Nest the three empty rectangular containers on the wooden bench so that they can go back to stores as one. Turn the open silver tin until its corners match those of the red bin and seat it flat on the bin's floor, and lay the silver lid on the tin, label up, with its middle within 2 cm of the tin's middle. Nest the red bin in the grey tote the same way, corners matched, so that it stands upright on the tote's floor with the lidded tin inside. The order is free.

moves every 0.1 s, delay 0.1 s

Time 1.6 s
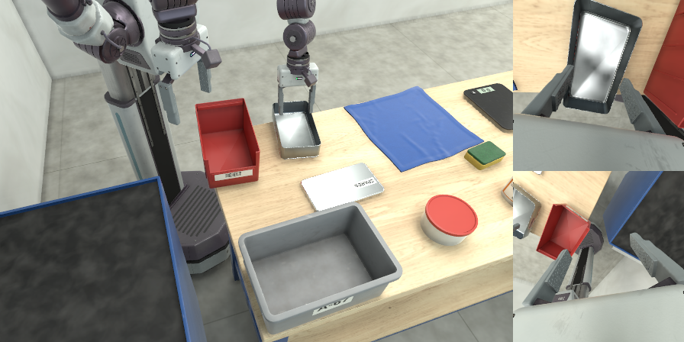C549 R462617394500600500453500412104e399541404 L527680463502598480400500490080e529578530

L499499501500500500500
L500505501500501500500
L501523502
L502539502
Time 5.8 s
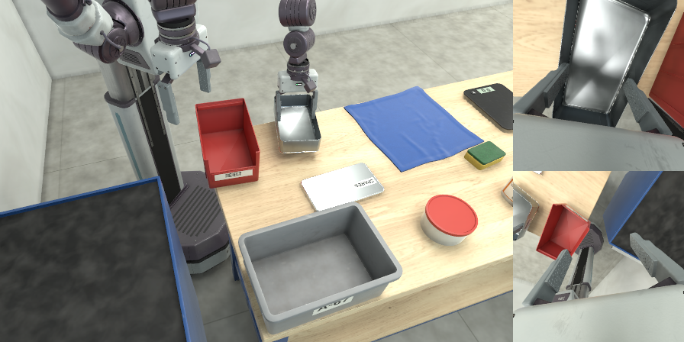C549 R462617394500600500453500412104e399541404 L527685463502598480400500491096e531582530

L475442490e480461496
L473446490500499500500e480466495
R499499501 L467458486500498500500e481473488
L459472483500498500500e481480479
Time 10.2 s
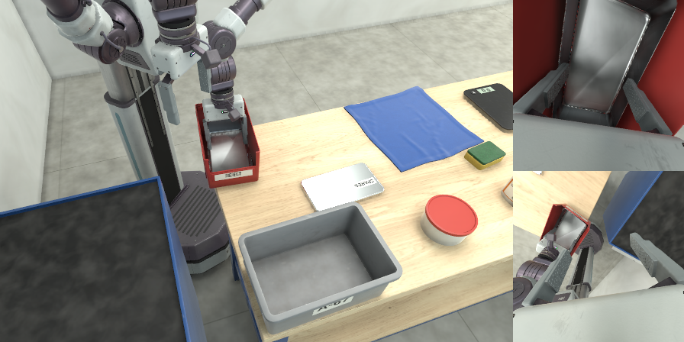C549 R462617394500600500453500412104e400541405 L475692441504598480402500481096e509586488

hold
hold
L500499502500500500490
L500499502500500500490
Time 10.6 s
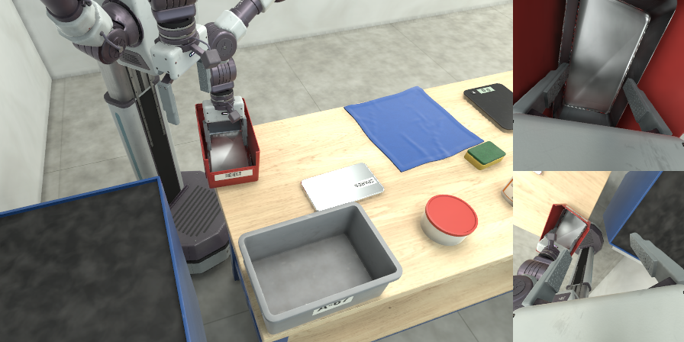C549 R462617394500600500453500412104e400541405 L475693441503598480402499481096e510588488

L499499501500500500490
L499499501500500499491
hold
hold
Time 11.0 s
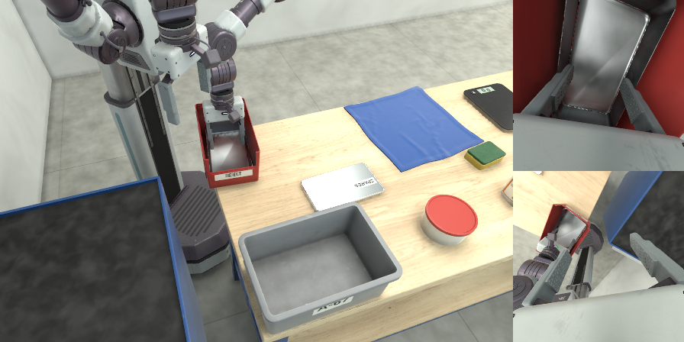C549 R462617394500600500453500412104e400541405 L475693441504598480402500481080e510588488

hold
L500498501
hold
hold
L499499502
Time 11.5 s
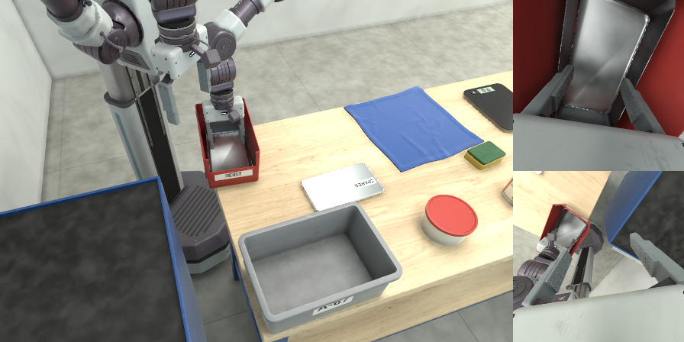C549 R462617394500600500453500412104e400541405 L475692441504598480402500481080e509588488

hold
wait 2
L500478501
L501457501
L506442499e498459520
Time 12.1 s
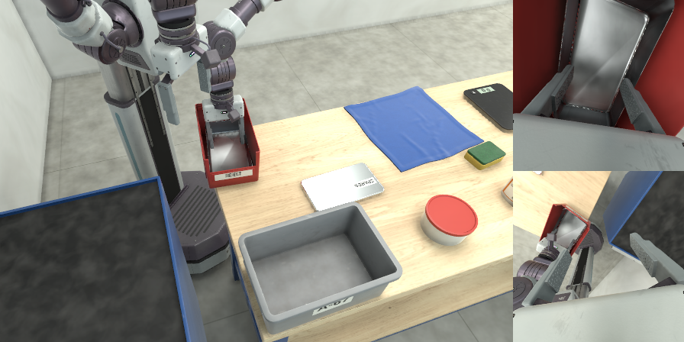C549 R462617394500600500453500412104e400541405 L475690441504598480402500481080e509586489

L514444497499499500500e500462524
L529457490498498500500e506476524
L544476484496497500500e512493520
L556491480496497499500e515505515
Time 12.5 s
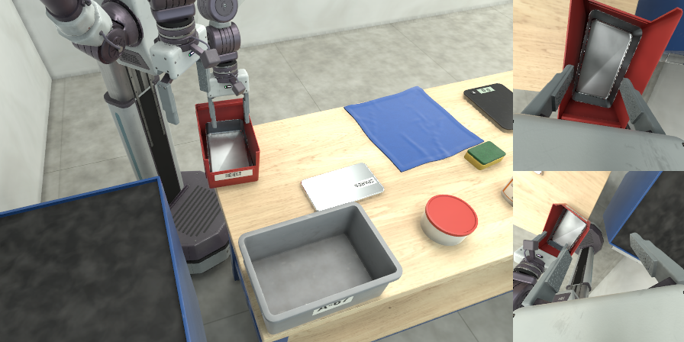C549 R462617394500600500453500412104e400541405 L480669439505598478402500480080e510572498

L560497478495497499500e515510512
L560499478495497498500e513512508
L560500478494496498500e511513505
L558507479494496498500e510519500
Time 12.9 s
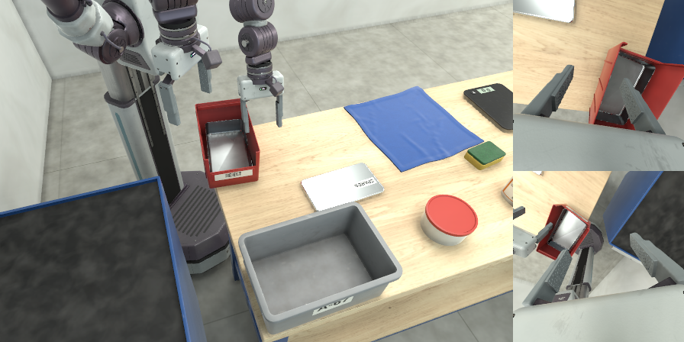C549 R463617394500600500453500412104e400541405 L504666429506596473403499476080e516574503

L556515480494497498500e509524496
L555523481495497498500
L555527481495497498500
L555530480495497498500
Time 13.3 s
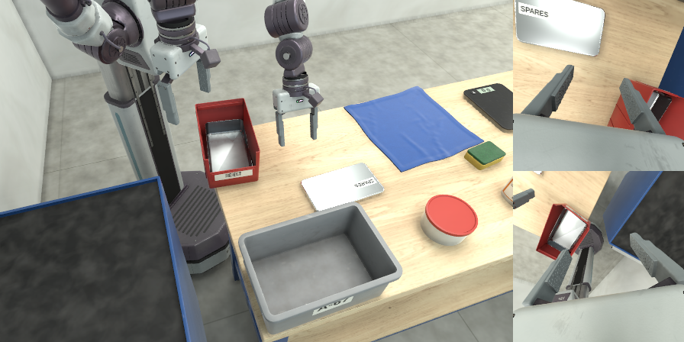C549 R462617394500600500453500412104e399541405 L527672420509594467404499472080e519583503

L553529480495497497500
L552528481495497497500
L548526483495497497500
L532518489496498498500
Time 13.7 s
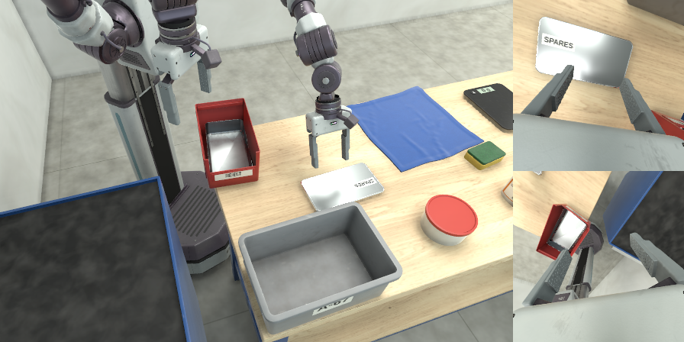C549 R462617394500600500453500412104e399541405 L549684411512592462405499468080e519598496

hold
hold
L498498502
hold
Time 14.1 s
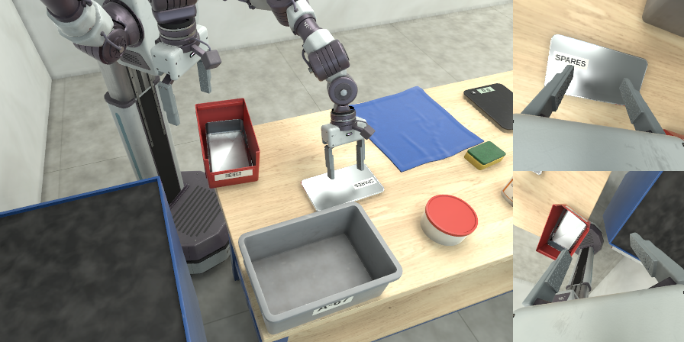C549 R462617394500600500453500412104e399541405 L557689408514590459406499466080e517606492

hold
L499512501
L498522500
L498524501
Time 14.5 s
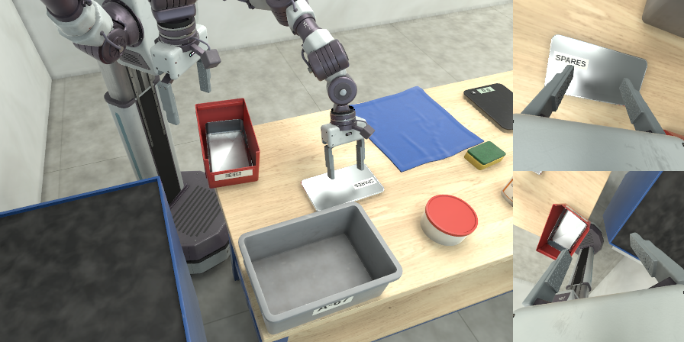C549 R462617394500600500453500412104e399541405 L558690408515590459406500466080e517607491

L499518502
L499513503
L497509504500498500500
L492505511500494500500
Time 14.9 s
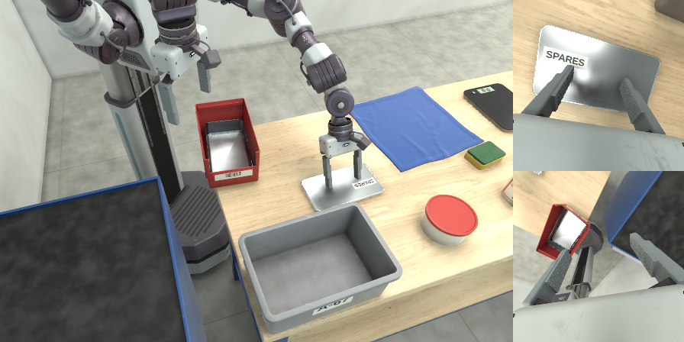C549 R462617394500600500453500412104e399541405 L557698408514590459406500466080e516614490

L485503519500489500500
L481503524501487500500
L481503525501486501500
L482503525501486501500
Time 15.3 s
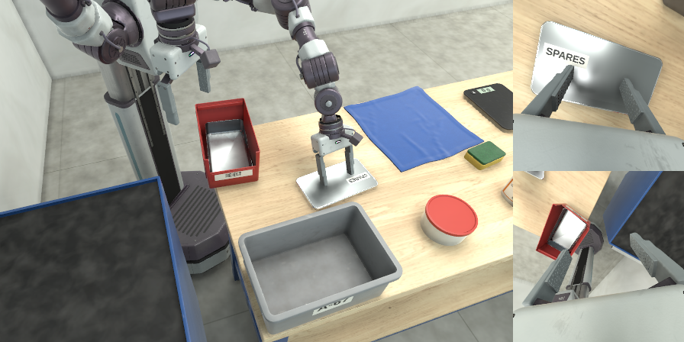C549 R462617394500600500453500412104e399541405 L553699413520590461411500455080e521611496

L481503525501486501500
L480503524501486501500
L481503524501486501500e503497507
L481503525501486501500
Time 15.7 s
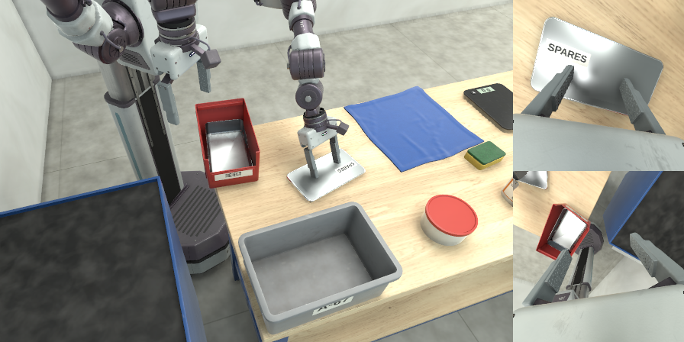C549 R462617394500600500453500412104e399541405 L546699422528590465421500438080e526609503

L482503525501486501500
L481503524501485501500
L482502523501486501500
L488501516501491501500
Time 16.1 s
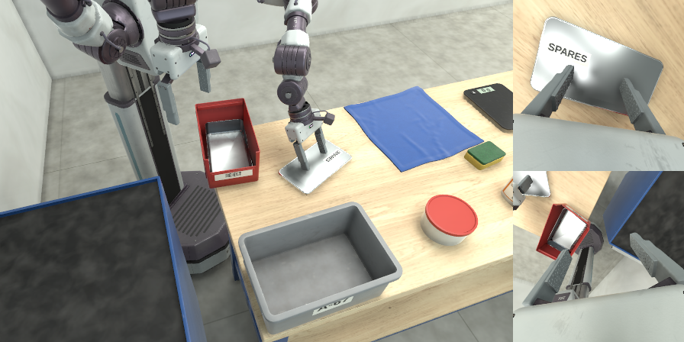C549 R462617394500600500453500412104e400541405 L540699431534590471435500424080e527607505

L495499508
hold
hold
hold
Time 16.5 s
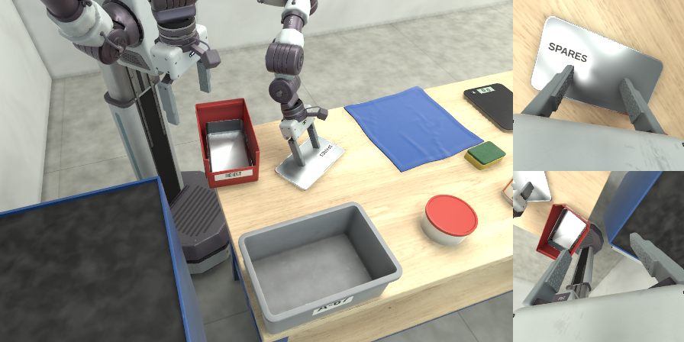C549 R462617394500600500453500412104e400541405 L537699434535590474441500419080e527607505

hold
hold
R498498500500501499500
R496497496501503498500
R492495491502505496500
